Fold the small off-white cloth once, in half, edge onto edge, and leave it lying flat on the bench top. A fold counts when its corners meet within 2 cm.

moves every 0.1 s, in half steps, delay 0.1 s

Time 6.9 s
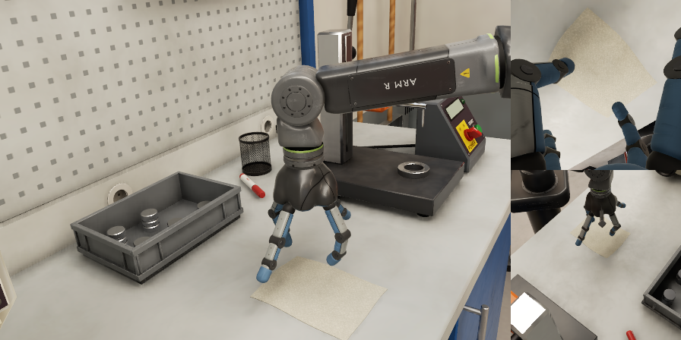C523 R514602405500600500573500432072t500456647i610500633m500544646r390500633e601533376

R512538470t500512500m500488500
R512550468t500504499i504500496m500495499r496500496
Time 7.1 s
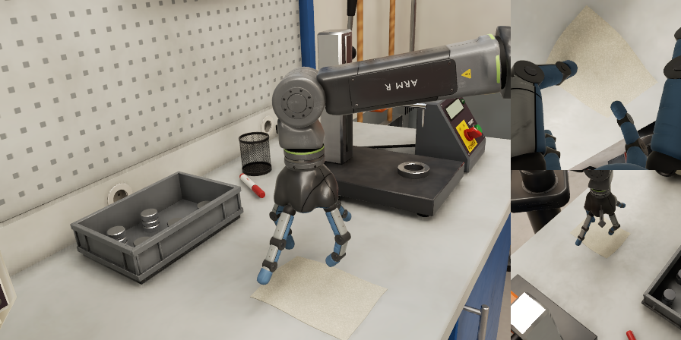C523 R514603404500600500573500432061t500462647i610500633m500539646r390500633e601533376

R511556472t500509497i502500498m500487496r498500498
R508556479t500502500i505500496m500499500r495500496
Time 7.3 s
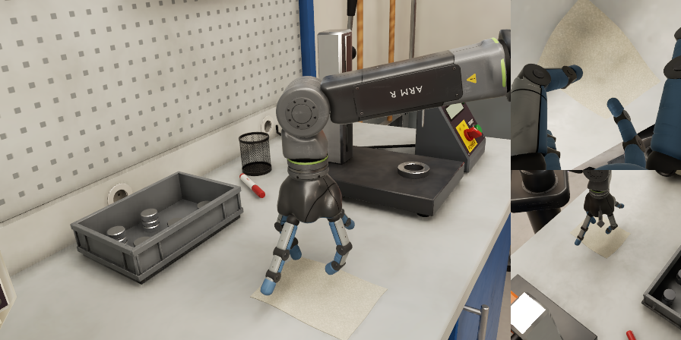C523 R515606402500600500573500432049t500468647i610500633m500533646r390500633e602533376

R504548489t500507498i504500497m500492498r496500497
R502538494t500497501i505500495m500504502r495500495
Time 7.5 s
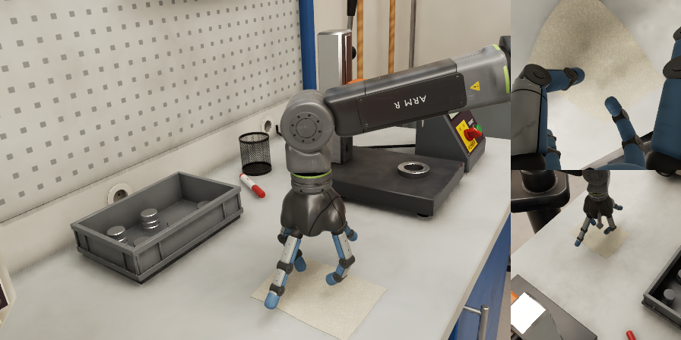C523 R516610400500600500573500432041t500471645i609500634m500528645r391500634e603534376

R501530498t500498501m500502502
R501524498m500504502
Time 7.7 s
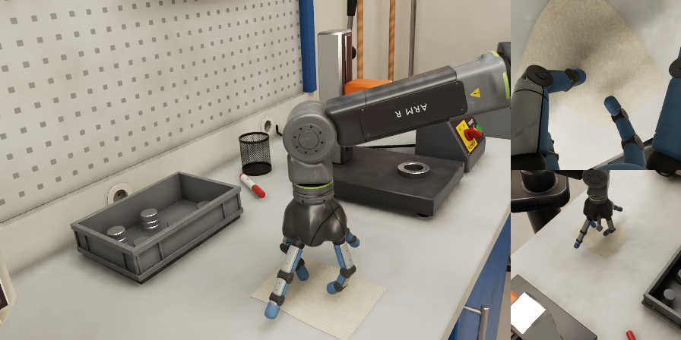C523 R516614399500600500573500432038t500473645i612500631m500527645r388500631e603535377

R500518500
R500512500
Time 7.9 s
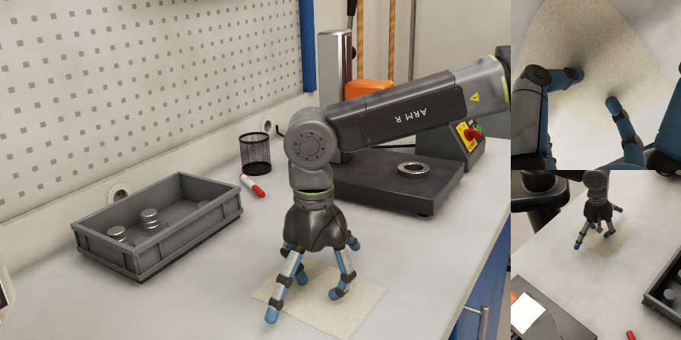C523 R516616399500600500573500432044t500470646i613500630m500530647r387500630e603535377

Ri501500500r499500500
hold
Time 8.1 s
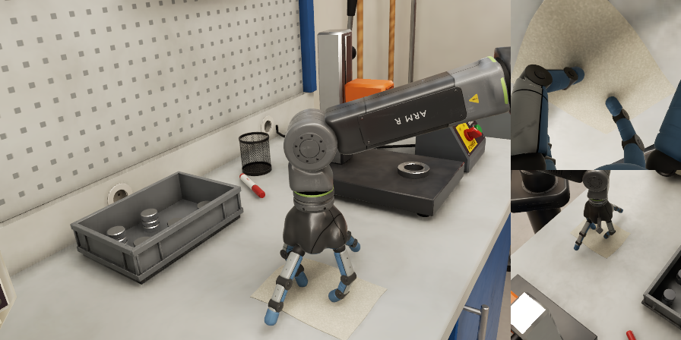C523 R516617399500600500573500432044t500470646i614500629m500530646r386500629e603535377

hold
R500512500t500502501m500498501
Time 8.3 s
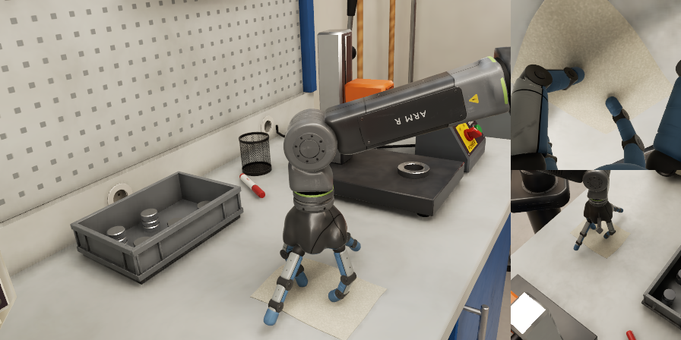C523 R516617399500600500573500432043t500470646i615500629m500530646r385500629e603535377

R500514500t500503499i499500501m500496499r501500501
Rt500509497i497500503m500487496r503500503
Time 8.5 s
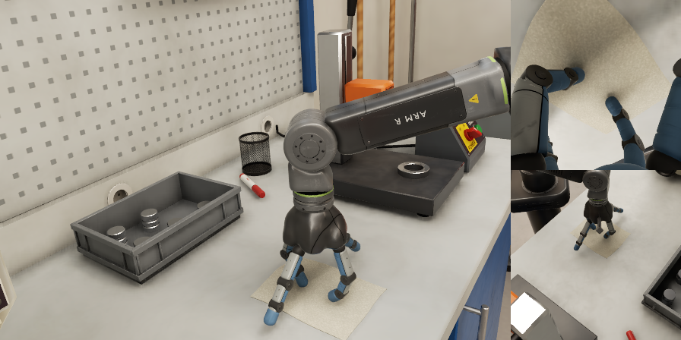C523 R516617399500600501573500432041t500472646i615500629m500529646r385500629e603535377

Rt500514494i494500505m500479491r506500506
Rt500513495i493500506m500481492r507500506
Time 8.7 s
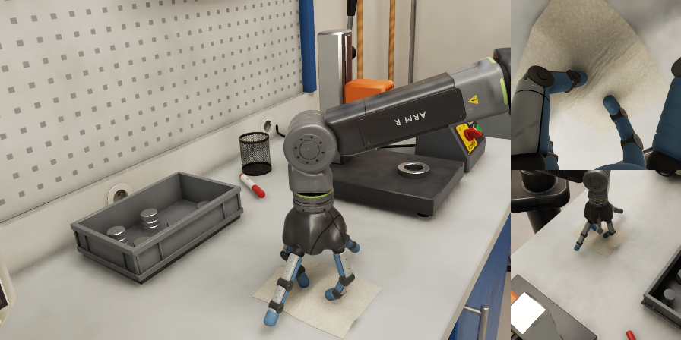C523 R516617399500600501573500432033t500475645i614500630m500525644r386500630e603535377

Rt500509497i493500505m500487494r508500506
Rt500504500i494500505m500494499r507500505
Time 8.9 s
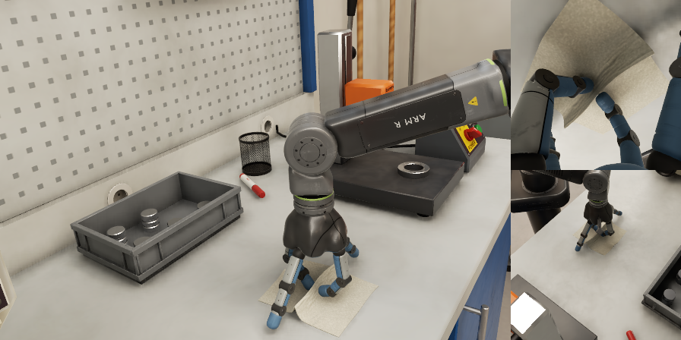C523 R516618399500600501573500432010t500485640i610500633m500511639r390500634e603536378

Rt500499503i493500505m500501503r506500504
Rt500501502i493500504m500499502r507500504
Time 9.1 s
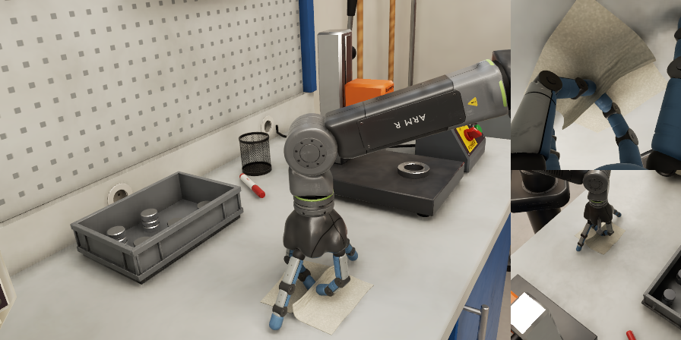C523 R516618399500600500573500432001t500489640i605500637m500506638r396500638e603536378

Rt500500502m500500502r507500504
Rt500491506i513500490m500512507r487500490
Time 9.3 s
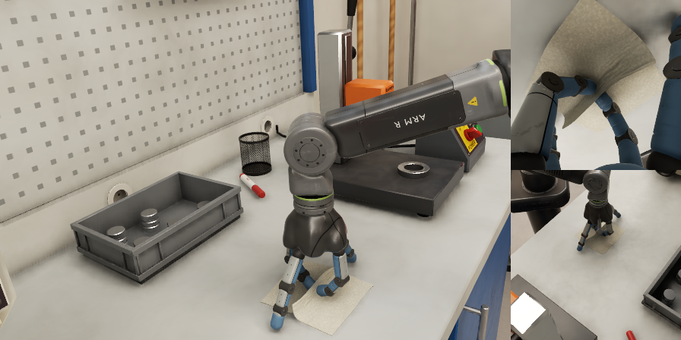C523 R516618399500600500573500432001t500490640i600500640m500507640r400500640e603536378

Rt500488507i513500491m500513507r487500491
Rt500495505i513500490m500509505r486500489
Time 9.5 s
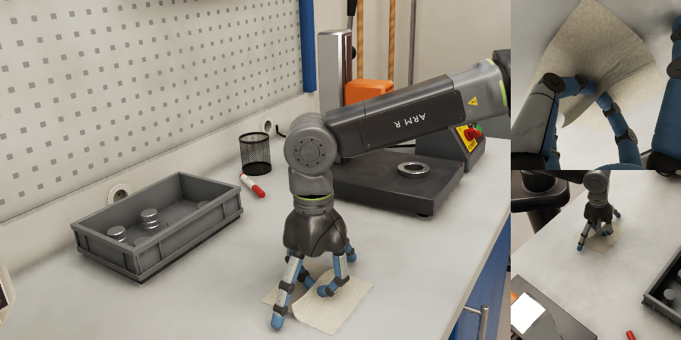C523 R516618399500600500573500432002t500490641i602500639m500508641r399500640e603536378

Rt500501502i503500497m500502501r496500497
Rt500505499i498500501m500495498r502500501
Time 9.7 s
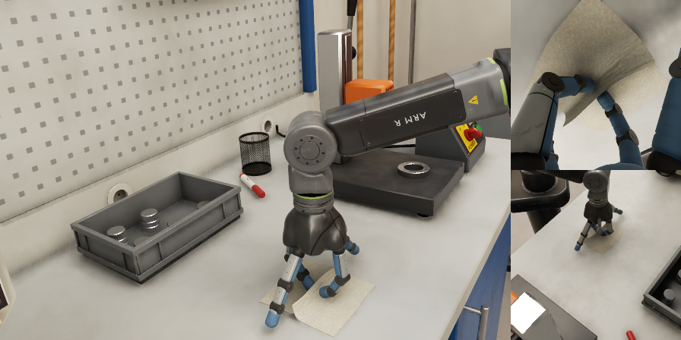C523 R516617399500600501573500432009t500488644i613500631m500513644r388500631e603535378

Rt500508497i495500504m500489495r506500505
Rt500509496i495500504m500486493r506500505
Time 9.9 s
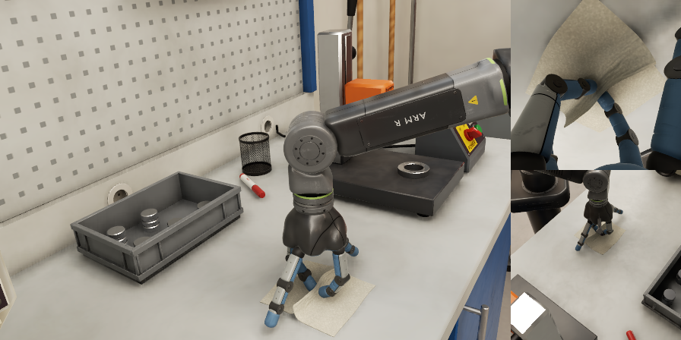C523 R516618399500600501573500432003t500492642i609500634m500511642r389500632e603535378

Ri496500503m500487493r506500505
Rt500507497i497500502r507500505
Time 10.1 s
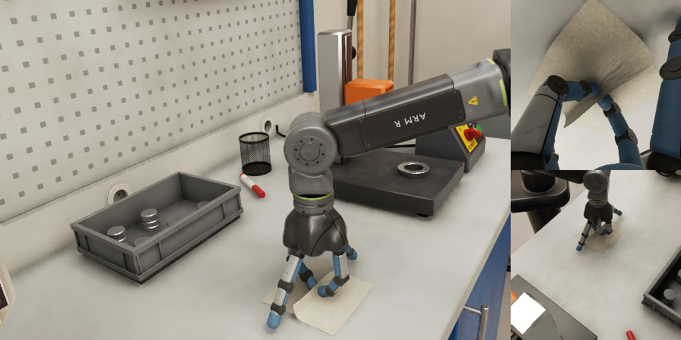C523 R516618399500600500573500432000t500494642i605500637m500510642r392500634e603535378

Ri498500501m500486492r507500505
Rt500507496i499500500r506500504
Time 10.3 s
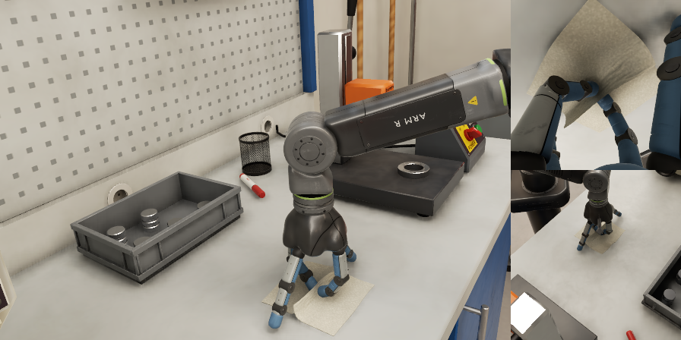C523 R516618399500600500573500432000t500494642i601500640m500510642r396500638e603535378

Rr505500503
hold
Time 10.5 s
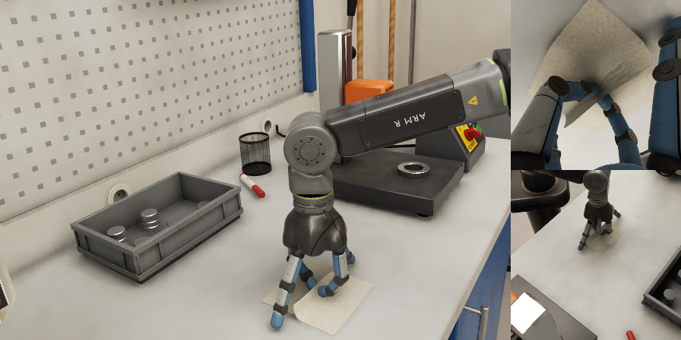C523 R516618399500600500573500432000t500494642i598500642m500510642r399500640e603535378

R501498498r503500502
R501490498i504500497r503500501
R501480498
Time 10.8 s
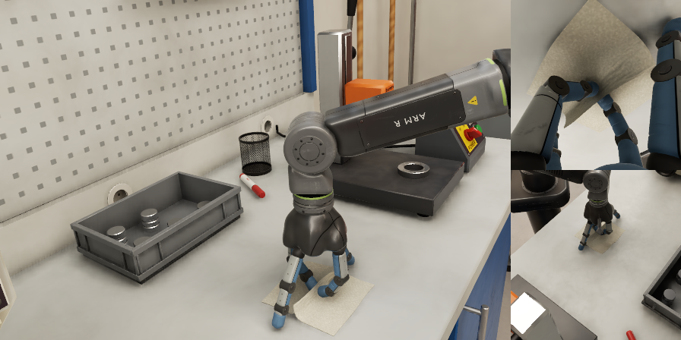C523 R516618399500600500573500432000t500494642i596500643m500510642r402500642e603535378

R500468500
R502456501t500508496r504500502
